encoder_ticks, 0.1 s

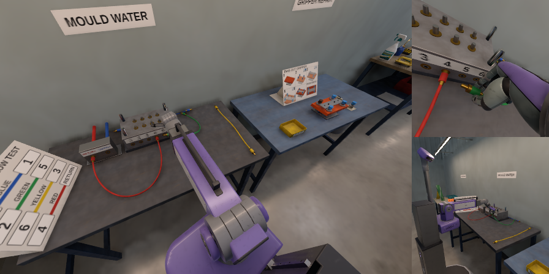R joints 8 88 40 -11 -54 32, 673 -94 111, 3 13 -99, 84 -55 -4, 13, tips 14 30 123, 24 58 122, 6 58 124, -8 29 65, -17 31 58. Torso joints 710. Base. Camera 19 123 808, 53 -40 -75, -60 -80 0
2137,3050,40,1923,1429,2408,13,14,30,123,24,58,122,6,58,124,-8,29,65,-17,31,58,710,0,0,2048

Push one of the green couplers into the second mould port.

2041,3051,59,1822,1373,2619,0,15,39,120,23,55,121,6,52,122,-8,29,69,-16,31,63,710,0,0,2048
